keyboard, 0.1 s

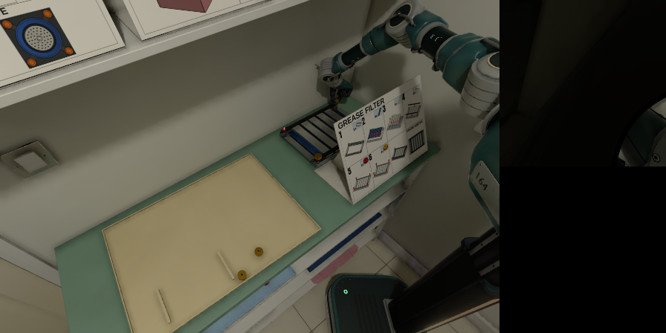R 345 744 1012, 1 100 0, 82 -1 57, 11, tips 13 29 124, 15 64 125, 7 45 62, -10 43 56, -22 42 51. Base. Camera 1649, -5 76 65, 100 7 0

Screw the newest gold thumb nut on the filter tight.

> x11
